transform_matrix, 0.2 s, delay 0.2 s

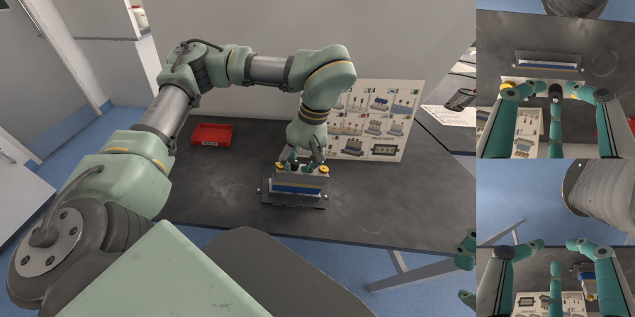R 327 -204 1032, 0 0 -100, 0 100 0, 41, tips 0 -29 146, 24 14 146, -24 14 146. L 445 115 974, 0 0 -100, -90 44 0, 35, tips 0 26 147, 22 -13 147, -22 -13 147. Base. Head 37 46. Camera 90 48 1331, 55 42 -72, 60 -80 0
right matrix: -1.000 0.000 -0.002 0.327 0.000 1.000 -0.001 -0.204 0.002 -0.001 -1.000 1.032; gripper: 0.041; thumb: 0.000 -0.029 0.146; index: 0.024 0.014 0.146; middle: -0.024 0.014 0.146
left matrix: -0.439 -0.899 0.002 0.445 -0.899 0.439 0.004 0.115 -0.004 0.000 -1.000 0.974; gripper: 0.035; thumb: 0.000 0.026 0.147; index: 0.022 -0.013 0.147; middle: -0.022 -0.013 0.147
base: 0.000 0.000 0.000
head: 0.642 0.800

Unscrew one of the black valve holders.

right matrix: -1.000 0.000 -0.003 0.327 0.000 1.000 -0.001 -0.204 0.003 -0.001 -1.000 1.032; index: 0.025 0.014 0.147; middle: -0.025 0.014 0.147
left matrix: -0.388 -0.922 0.001 0.446 -0.922 0.388 0.005 0.115 -0.005 0.001 -1.000 0.974; gripper: 0.026; thumb: 0.000 0.021 0.147; index: 0.018 -0.011 0.147; middle: -0.018 -0.011 0.147
head: 0.640 0.800
